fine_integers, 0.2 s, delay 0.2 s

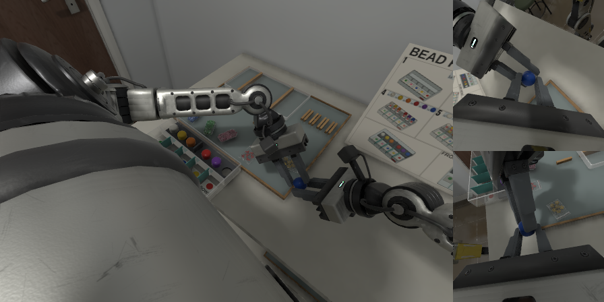R 379 127 882, -5 70 -71, 100 8 1, 27. L 376 146 901, 7 -71 -70, -48 59 -64, 27. Base. Head 50 53. Camera 88 57 1341, 39 46 -80, 77 -64 0
37854,12727,88233,-16750,-18265,-7005,2713,37624,14618,90130,7351,-26838,11419,2728,0,0,0,8731,9208

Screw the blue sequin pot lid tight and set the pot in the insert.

37882,12656,88310,-16716,-18246,-6936,1790,37667,14634,90120,-1626,-30008,12351,0,0,-3,-1,8725,9205
